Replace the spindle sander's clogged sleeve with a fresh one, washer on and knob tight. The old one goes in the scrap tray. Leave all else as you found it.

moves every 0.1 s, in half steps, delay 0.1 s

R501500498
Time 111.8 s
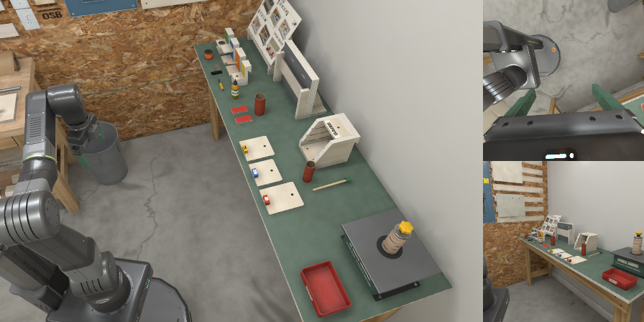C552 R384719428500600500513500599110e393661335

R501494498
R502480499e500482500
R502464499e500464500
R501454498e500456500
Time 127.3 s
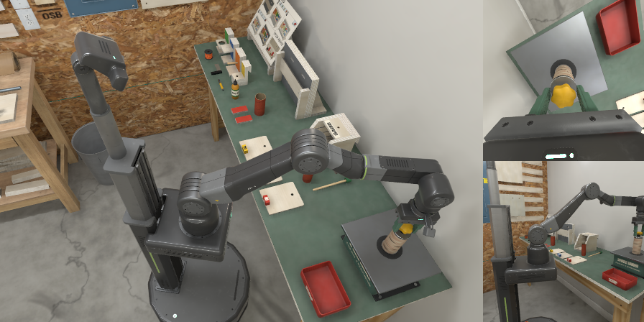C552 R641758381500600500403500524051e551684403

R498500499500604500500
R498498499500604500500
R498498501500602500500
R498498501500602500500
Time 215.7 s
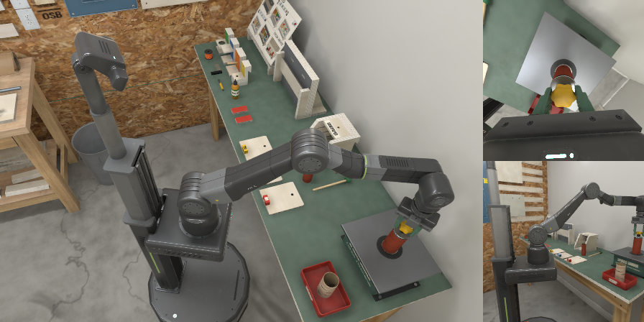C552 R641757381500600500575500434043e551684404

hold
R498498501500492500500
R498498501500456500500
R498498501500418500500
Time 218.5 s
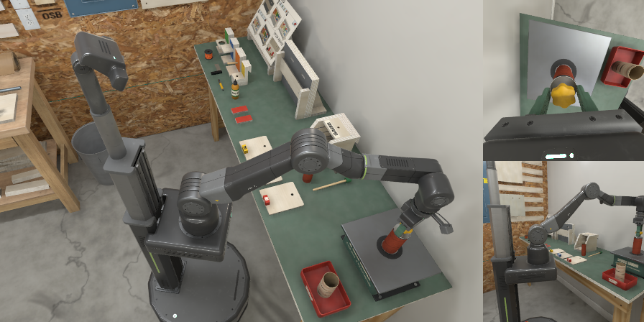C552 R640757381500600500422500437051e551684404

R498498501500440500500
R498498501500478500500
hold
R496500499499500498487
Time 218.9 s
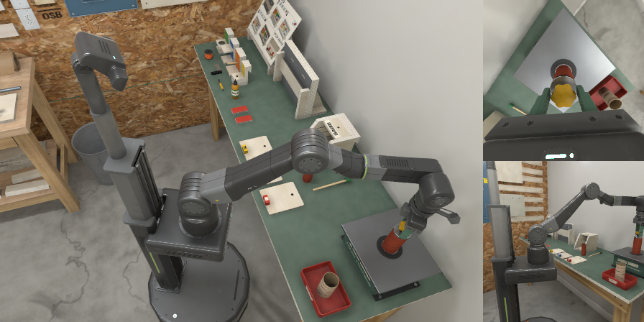C552 R641757381500600500459500409051e552684404

hold
R498498501
hold
hold
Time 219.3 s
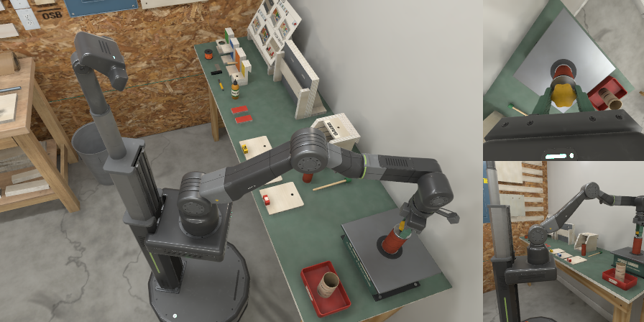C552 R640757381500600500459500409043e551684404

hold
R498498501500544500492
R498498501500588500500
R498498499500604500500
R498498499502604499500
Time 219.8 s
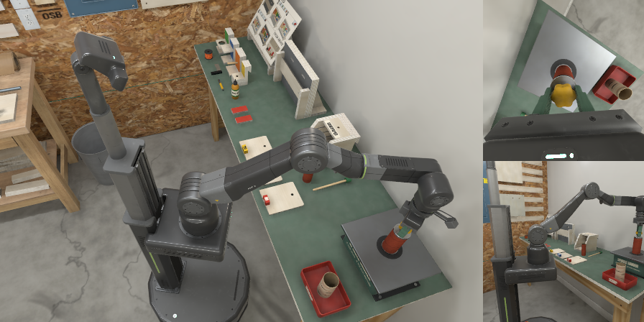C552 R640757381500600500432500426043e551684404

R498498499502604499500
R498498499502604499500
R498498499500604500500
R498498499500604500500
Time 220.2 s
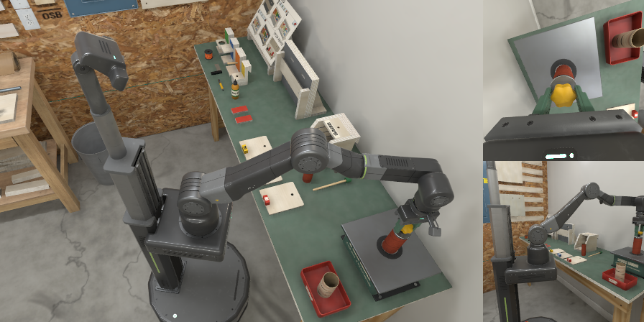C552 R641757381500600500400500505043e551684404

R496498499502604499500
R496498499500604500500
R496498499500604500500
R496498499500604500500
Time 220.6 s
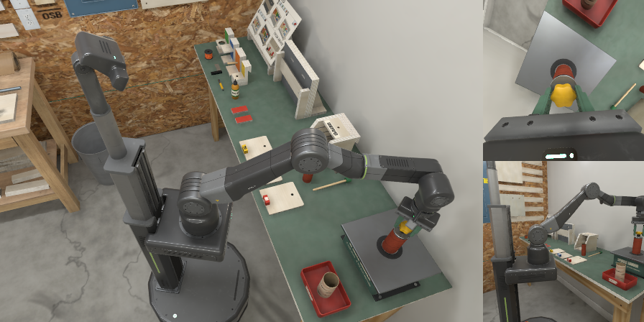C552 R641757381500600500426500567043e551684404

R496498499500604500500
R494498500500604500500
R494498500500604500500
R494498500500604500500
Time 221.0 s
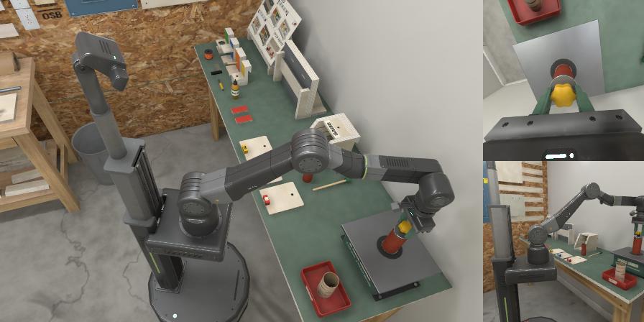C552 R641758381500600500495500600043e551684404

R494498500500604500500
R494498502500604500500
R494498502500604500500
R494498502500604500500
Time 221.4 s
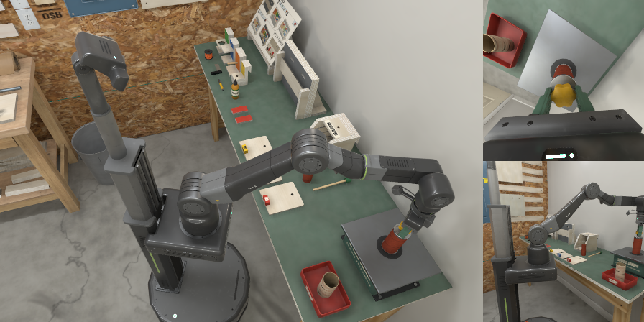C552 R641758381500600500567500574043e551684404

R494498502500604500500
R494500502500604500500
R497500503500604500500
R497500503500604500500
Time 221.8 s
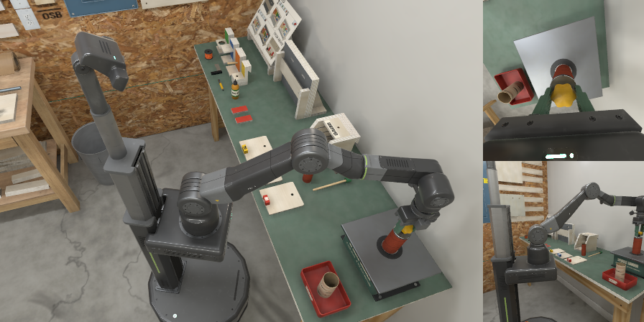C552 R641758381500600500600500505043e551684404

R497500503500604500500
R497500503500596500514
R497500503500560500508
R499498502500522500500
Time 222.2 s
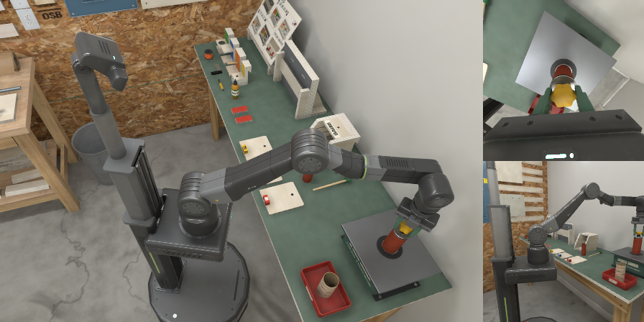C552 R640758381500600500575500434043e551684404

hold
hold
hold
R496500499500492500500
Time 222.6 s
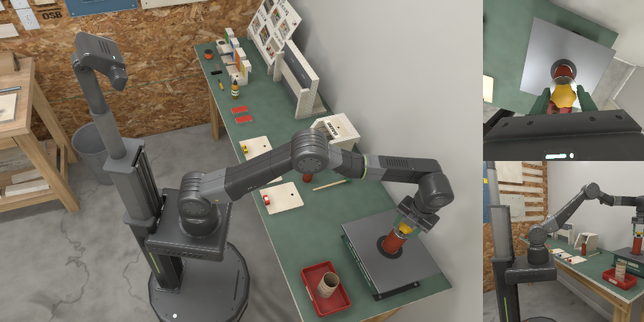C552 R640758381500600500569500427051e551684404

R496498499500456500500
R498498501500416500500
R498498501500400500500
R498498501500396500500
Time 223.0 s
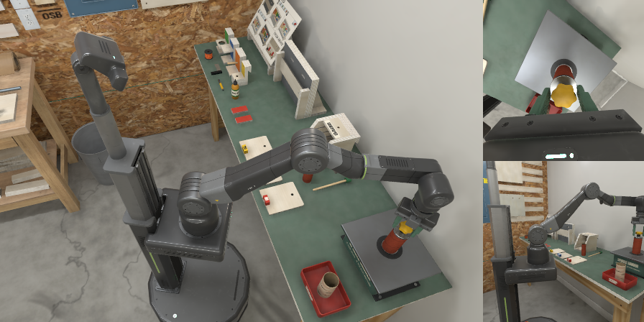C552 R640758381500600500588500453051e551684404

R498498499502396499500
R498498501502396499500
R498498501500396500500
R498498501499396498500
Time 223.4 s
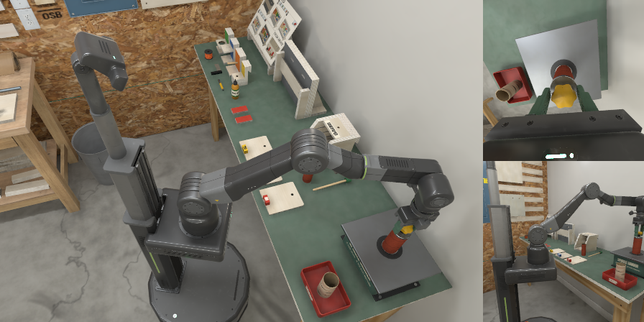C552 R640758381500600501596500529051e551684403

R498500501500396500500
R496498499500396500500
R498500501500396500500
R498498499499396498500
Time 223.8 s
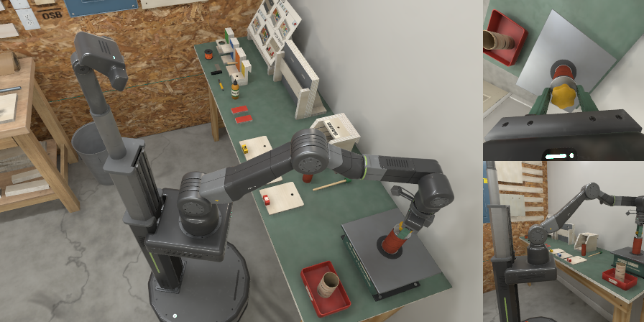C552 R640758381500600500547500588051e551684404

R498498501500396500500
R496496501500396500500
R498500501500396500500
R498498499499398498500
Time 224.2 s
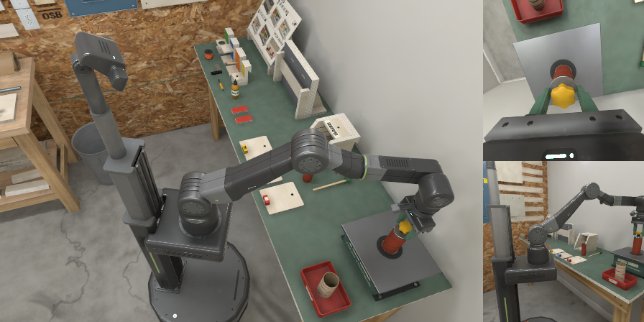C552 R640758381500600501462499592051e551684403

R498498499499398498500
R498498501500396500500
R498500501498396501500
R498500501500396500500
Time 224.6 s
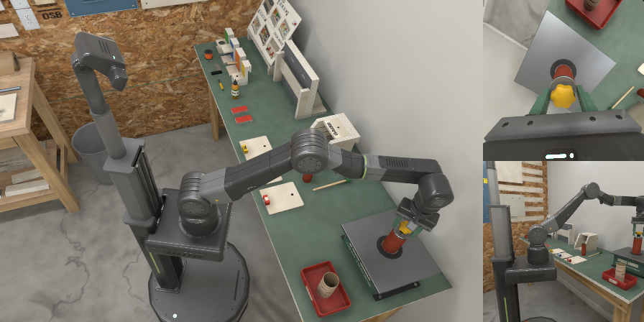C552 R640758381500600500408500539051e551684404

R496496501500396500500
R498498499499396498500
R498498501499396498500
R498498501500396500500
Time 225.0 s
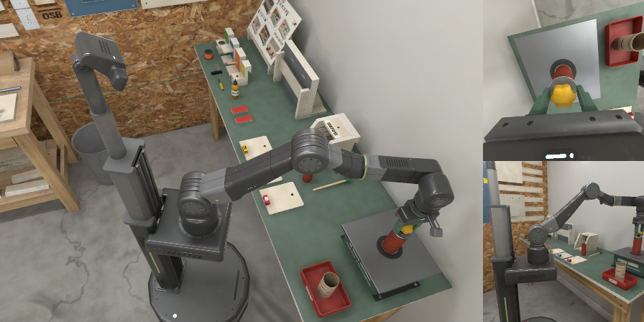C552 R640758381500600500407500462051e551684404

R498498501500396500500
R498500501500404500500
R496498499500440500500
R498498501500478500500
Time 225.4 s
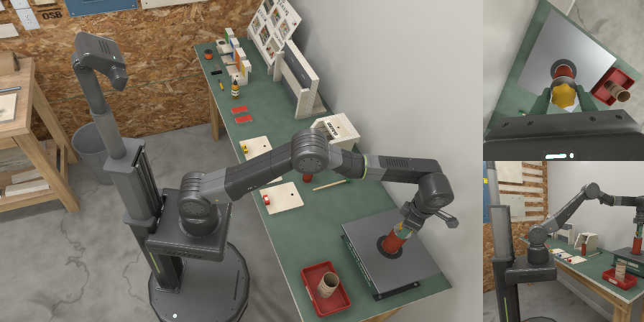C552 R640758381500600500450500413051e551684404

R498498501
R498498501500500500487
hold
hold
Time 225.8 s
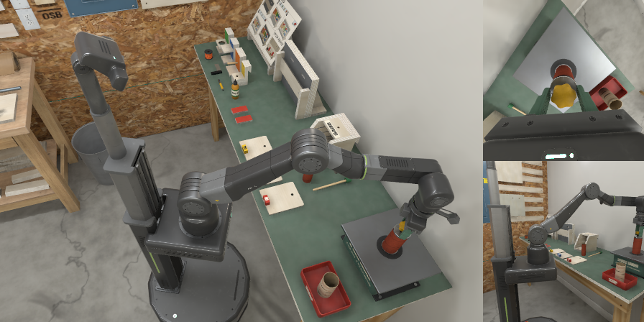C552 R640758381500600500459500409051e551684404

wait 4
R498500501500500500492
hold
hold
R498500501500544500500
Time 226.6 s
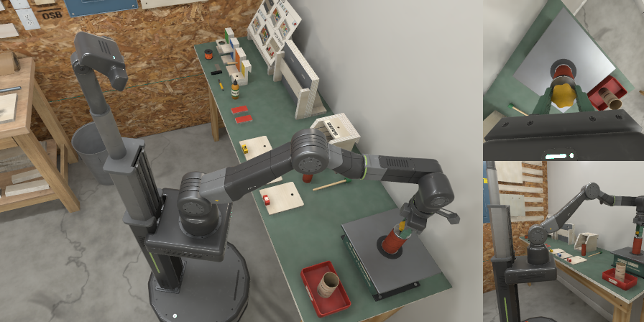C552 R640758381500600500459500409043e552684404

R498500501500588500500
R498500501500604500500
R498500499500604500500
R498500499500604500500
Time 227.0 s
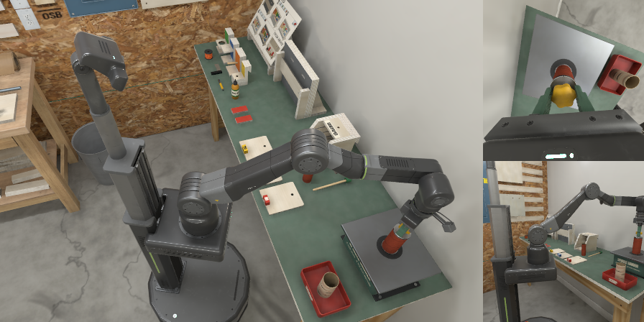C552 R640758381500600500414500449043e552685404

R498500499500604500500
R496500499500604500500
R496500499500604500500
R496500499500604500500
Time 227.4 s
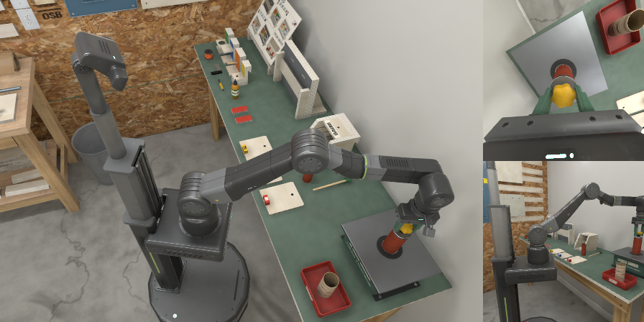C552 R641758381500600500401500515043e551684404

R496500499500604500500
R496500499500604500500
R496500499500604500500
R496500499500604500500
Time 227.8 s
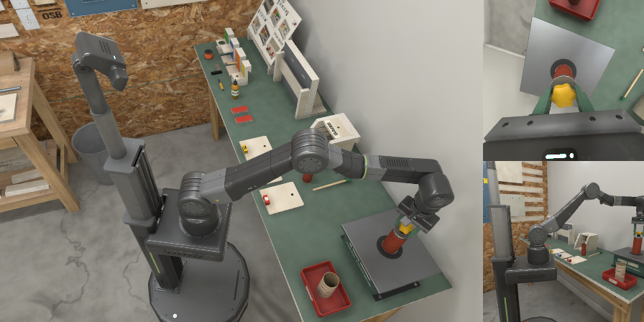C552 R641758381500600500449500586043e551684404

R496500499500604500500
R496500499500604500500
R496500501500604500500
R496500501500604500500
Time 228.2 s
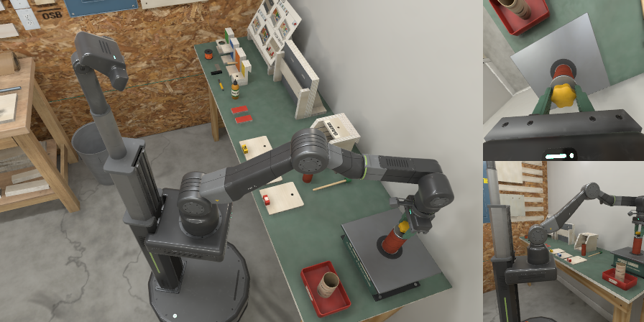C552 R641758381500600500515500599043e551684404

R496500501500604500500
R496500501500604500500
R496500501500604500500
R496500501500604500500
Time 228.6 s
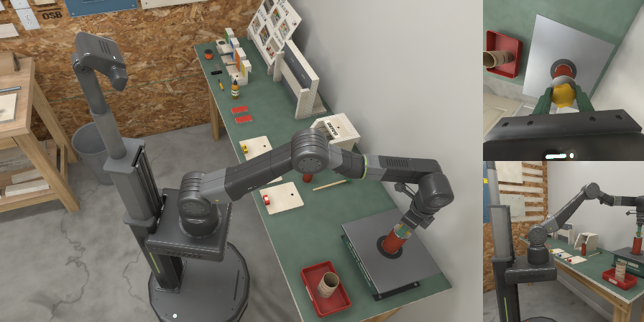C552 R641758381500600500581500559043e551684404

R496500501502604499500
R496500501502604499500
R496500501500604500500
R496500501500604500500
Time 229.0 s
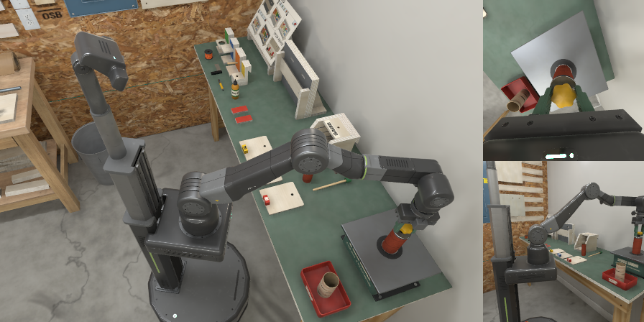C552 R641758381500600500597500475043e551684404

R496500501500596500515
R496500501500560500508
R496500501500522500500
hold
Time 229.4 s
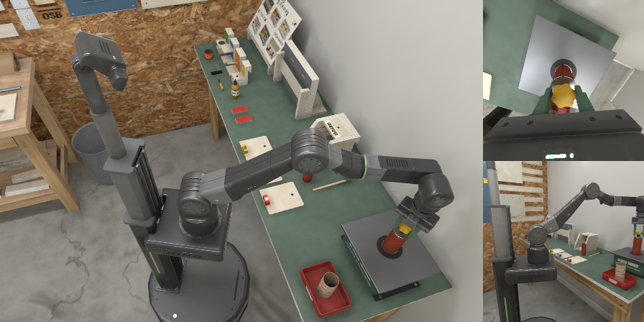C552 R640758381500600500569500427043e551684404

hold
hold
R498498501500492500500
R498498501500456500500
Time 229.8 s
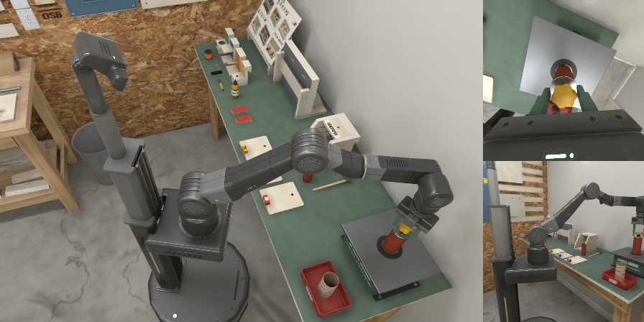C552 R640758381500600500569500427051e551684404

R498498501500416500500
R498498501500400500500
R498498499500396500500
R498498499500396500500
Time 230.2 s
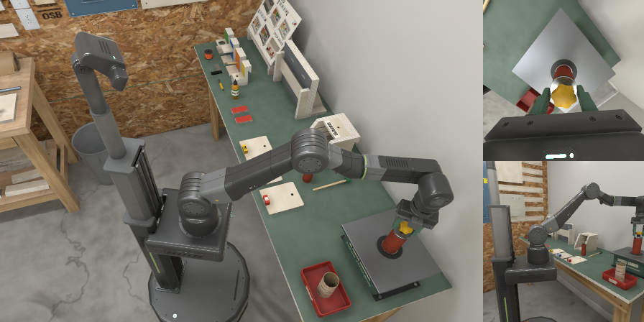C552 R640758381500600500596500471051e551684404

R498498501500396500500
R498498501500396500500
R498498501500396500500
R498498499500396500500
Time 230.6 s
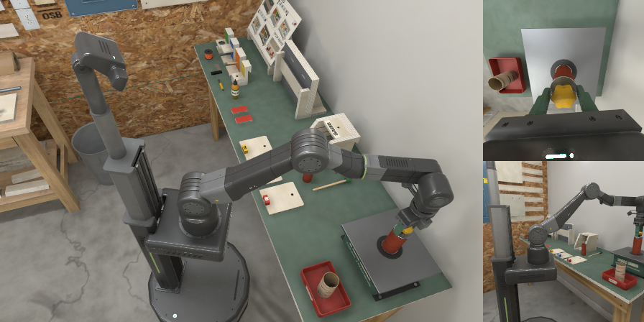C552 R640758381500600500588500547051e551684404

R498498501500396500500
R498500501500396500500
R496500501500396500500
R496498499500396500500
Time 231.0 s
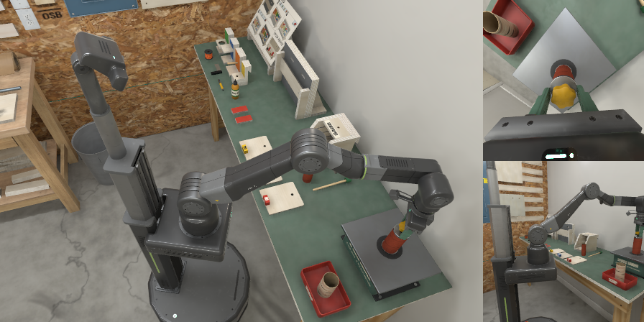C552 R641758381500600500529500596051e551684404

R498498499500396500500
R498498501500398500500
R498498501500398500500
R498498501500396500500
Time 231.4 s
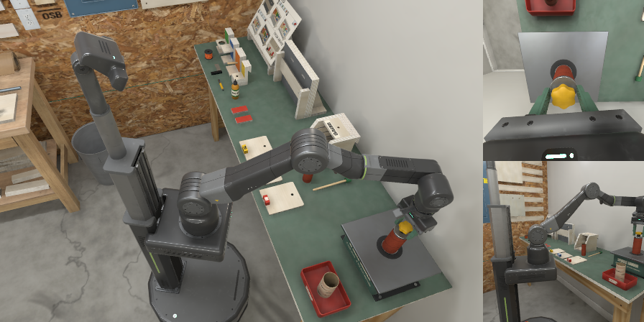C552 R640758381500600500453500588051e551684404

R498500501500396500500
R498498501500396500500
R498498501499396498500
R498498499499396498500
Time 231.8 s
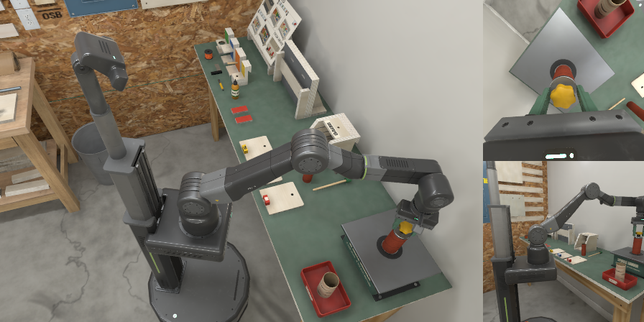C552 R640758381500600500404500530051e552685404

R496498499500396500500
R496498501500396500500
R498498501500396500500
R498498501500396500500
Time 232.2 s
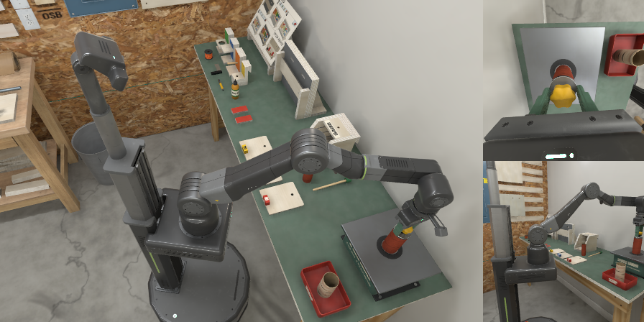C552 R640758381500600500412500453051e551684404

R498500501500404500500
R498498501499440498500
R498498499499478498500
hold
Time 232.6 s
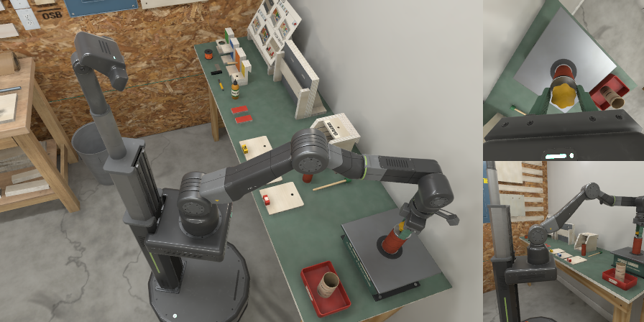C552 R640758381500600500458500409051e551684404

R498500501500500500486
hold
hold
hold
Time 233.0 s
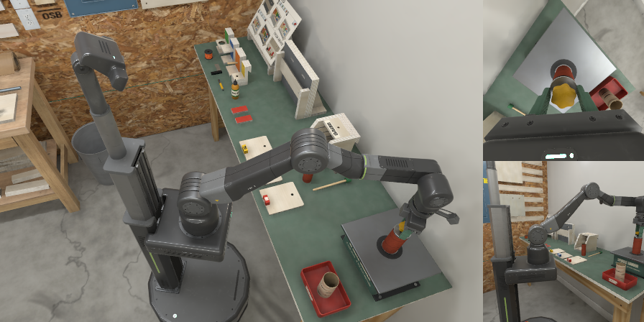C552 R640758381500600500459500409043e551684404

hold
hold
hold
R498498501500500500490
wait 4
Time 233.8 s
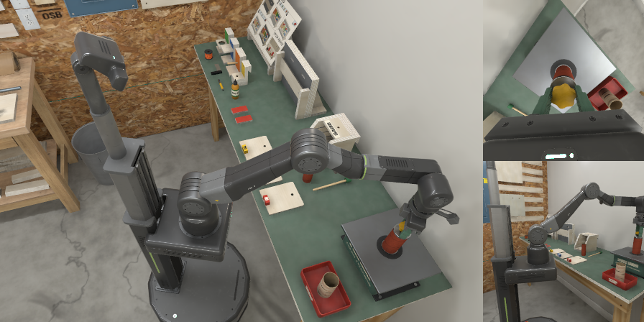C552 R640758381500600500459500409043e551684404

hold
R498498501500544500500
R498498501500588500500
R498498501500604500500
R498498501500604500500
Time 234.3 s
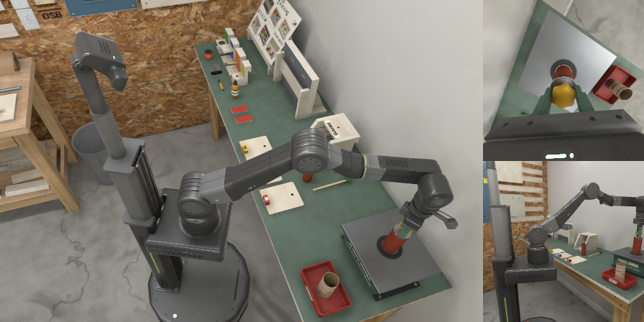C552 R640758381500600500432500426043e551684404

R496498501502604499500
R496498499502604499500
R496498499502604499500
R496498499502604499500
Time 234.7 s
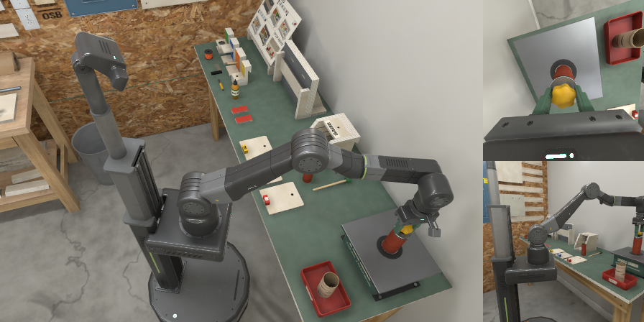C552 R641758381500600500400500496043e551684404

R496498501500604500500
R496498499500604500500
R496498499500604500500
R496498499500604500500
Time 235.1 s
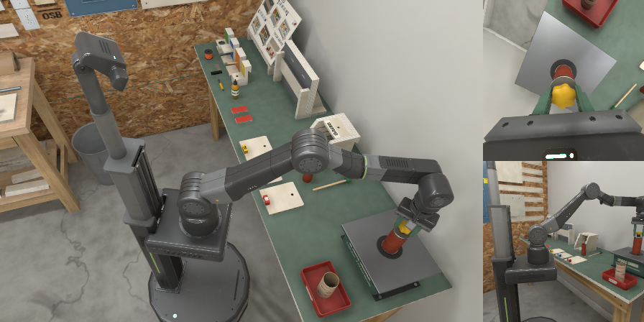C552 R641758381500600500426500567043e551684404

R496498499500604500500
R496498499500604500500
R496498499500604500500
R496498501500604500500
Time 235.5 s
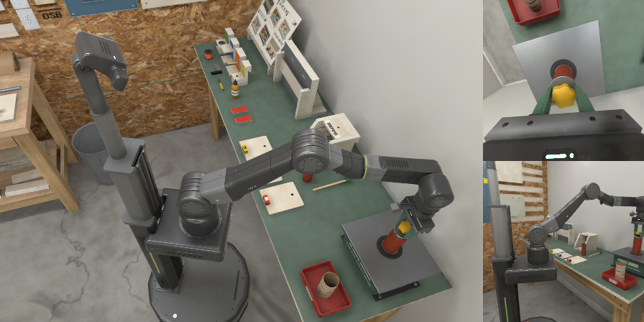C552 R641758381500600500495500600043e551684404

R496498501500604500500
R496498501500604500500
R496498501500604500500
R496498501500604500500
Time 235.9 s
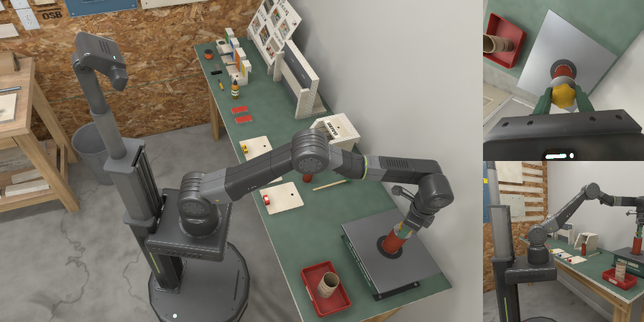C552 R641758381500600500574500567043e551684403

R496498501500604500500
R496498501500604500500
R496498501500604500500
R496498501500604500500
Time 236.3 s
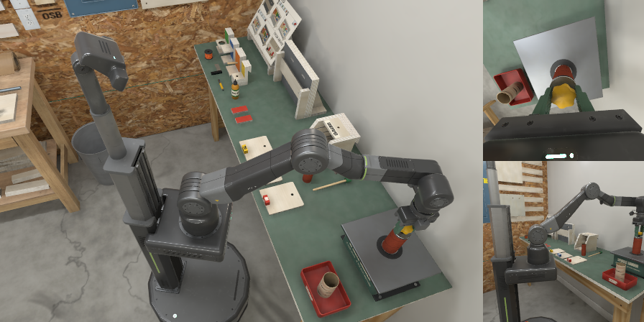C552 R641758381500600500600500495043e551684404

R496498501500606500500
R496498501500600500500
R496498501500564500500
R496498501500528500500
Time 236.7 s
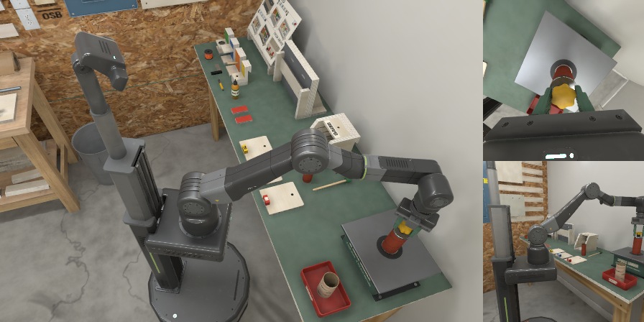C552 R641758381500600500577500436043e551684404

R496498499
hold
R496498501500506500521
hold
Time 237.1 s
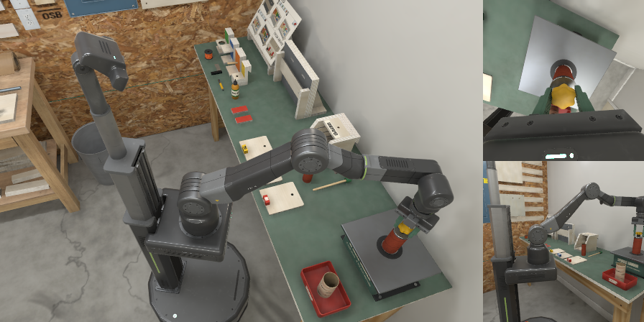C552 R641758381500600500570500429043e551684404

hold
hold
R498496499
R498478499
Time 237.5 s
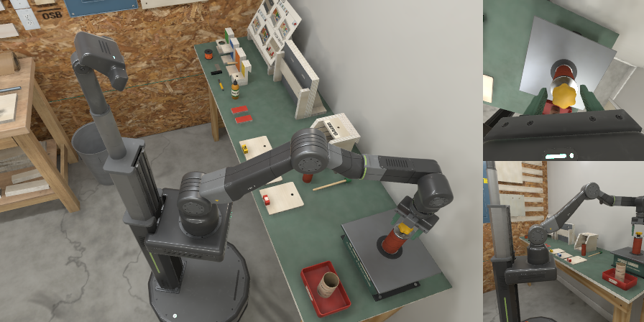C552 R640758381500600500569500428064e551684404

R498456499500500500540
R492430502500500500540
R482418503500500500525
R456426507
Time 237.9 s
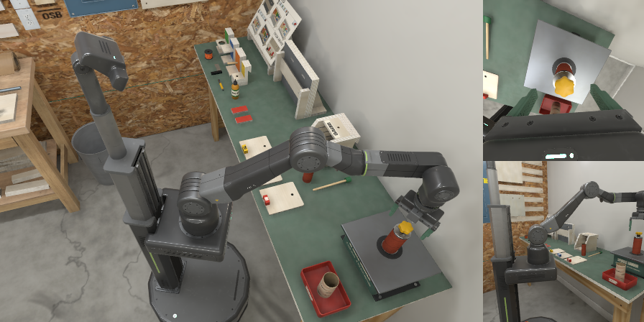C552 R639745381500600500569500427104e549681404

R428444509
R410460513
R404472514
R407478516
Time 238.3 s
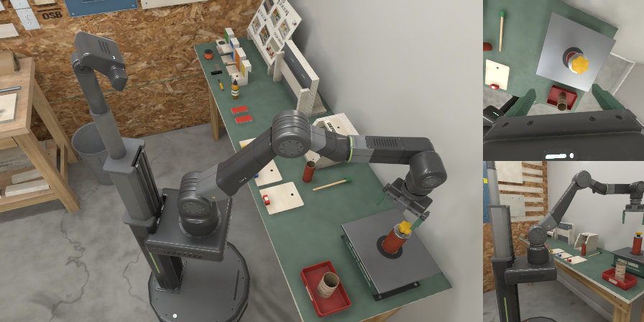C552 R624736384500600500569500427110e536669405

R412480514
R432484510
R454490506
R476496503
